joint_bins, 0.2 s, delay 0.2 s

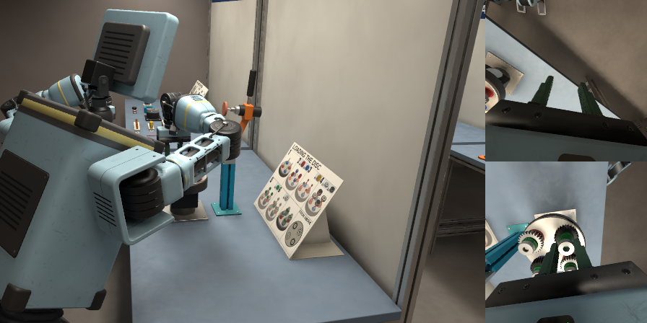R joints 127 -3 -82 80 -82 99 -158, 455 93 225, 0 0 -100, -88 48 0, 29. L joints 129 81 -76 116 -77 111 -150, 388 424 255, 0 -1 -100, 13 99 -1, 48. Torso joints 393. Base. Camera -477 -1002 719, 73 61 -32, 65 -75 6

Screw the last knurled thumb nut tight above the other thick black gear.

127 128 127 128 127 127 128 0 128 128 128 128 128 128 128 112 128 128 128 128
